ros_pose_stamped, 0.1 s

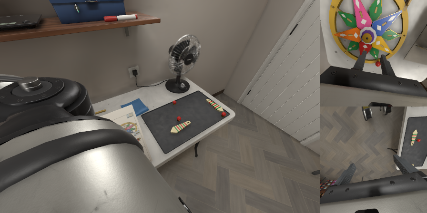R 384 -120 1201, 0 0 -100, 0 100 0, 110. L -111 660 851, -5 1 -100, -14 -99 0, 40. Base. Head 49 46. Camera 93 60 1332, 46 52 -72, 75 -66 0
right_pose: {position: {x: 0.3845, y: -0.1205, z: 1.2011}, orientation: {x: 0.000, y: 1.000, z: 0.000, w: 0.000}}
right_gripper: {position: 0.1100}
left_pose: {position: {x: -0.1111, y: 0.6596, z: 0.8511}, orientation: {x: -0.997, y: 0.072, z: 0.024, w: 0.004}}
left_gripper: {position: 0.0404}
base: {forward: 0.0000, left: 0.0000, turn_left: 0.000}
head: {pan: 0.849, tilt: 0.800}

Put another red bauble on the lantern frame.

right_pose: {position: {x: 0.3846, y: -0.1203, z: 1.2011}, orientation: {x: 0.000, y: 1.000, z: 0.000, w: 0.000}}
left_pose: {position: {x: -0.0668, y: 0.6661, z: 0.8511}, orientation: {x: -0.991, y: 0.128, z: 0.037, w: 0.010}}
base: {forward: -0.0001, left: 0.0001, turn_left: 0.000}
head: {pan: 0.848, tilt: 0.800}
